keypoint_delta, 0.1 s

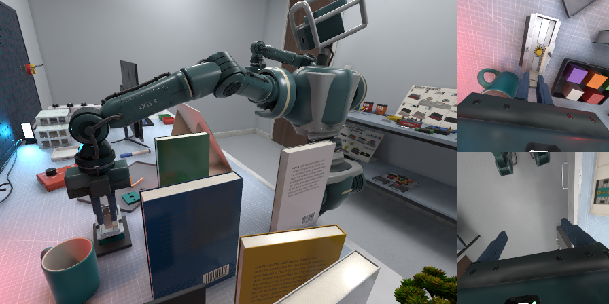R 146 143 1246, 0 100 0, -87 0 -50, 110. L -255 334 410, 0 100 0, 87 0 49, 15. Base. Camera 432, 2 38 93, 100 -5 0

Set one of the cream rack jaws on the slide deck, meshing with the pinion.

L500500500488500493513500507 B500500500
